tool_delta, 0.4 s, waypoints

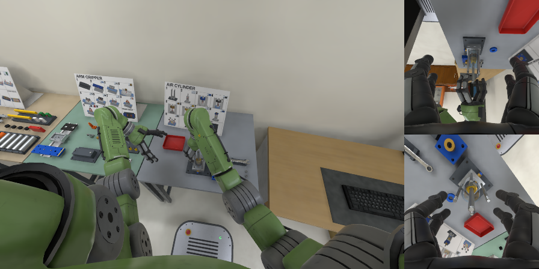R -18 652 359, 0 100 0, -80 0 -60, 83, tips 18 -49 146, 18 50 147, -18 50 146, -18 -50 147. L -216 628 378, 64 76 -10, 15 0 99, 126, tips 18 74 147, 18 -74 147, -18 -74 147, -18 74 147. Base. Camera 829, 0 81 59, 100 0 0

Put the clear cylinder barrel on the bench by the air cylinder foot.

R500500511500500500472t500513500i500484500m500488500r500512500 L500500500 B500500500
